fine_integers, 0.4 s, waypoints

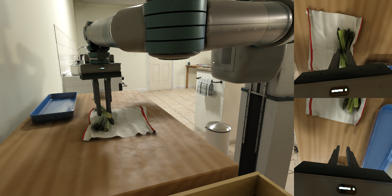R 670 -105 71, 0 -1 -100, 98 19 0, 28. L 631 142 43, -1 0 -100, 92 38 0, 23. Base. Camera 539 742 235, -10 -96 -24, -99 11 -2
67049,-10460,7127,19924,24224,-89,2813,63117,14240,4271,-17446,-26037,-1,2268,0,0,0

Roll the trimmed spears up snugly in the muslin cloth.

67048,-10457,7065,19926,24228,-89,2813,63266,14238,5048,-19273,-24690,8,2029,-2,1,0
